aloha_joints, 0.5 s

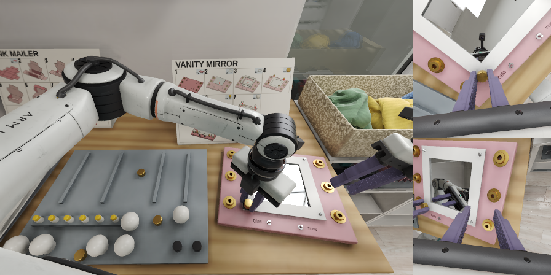R joints 81 65 -86 94 -71 78 20, 456 -282 90, -5 40 -91, 9 -91 -41, 50. L joints 88 5 -100 97 87 -80 -124, 372 -46 46, 0 0 -100, -59 -81 0, 23. Torso joints 306. Base. Camera 148 19 515, 67 16 -73, 23 -97 0
[1.541, 0.094, -1.747, 1.687, 1.518, -1.395, -2.171, 0.18, 1.413, 1.137, -1.501, 1.643, -1.246, 1.353, 0.346, 0.39, 0.306, 0.000, 0.000, 0.000]

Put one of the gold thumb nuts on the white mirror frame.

[1.546, 0.089, -1.757, 1.687, 1.523, -1.390, -2.829, 0.14, 1.423, 1.137, -1.515, 1.642, -1.242, 1.348, 0.344, 0.39, 0.306, 0.000, 0.000, 0.000]
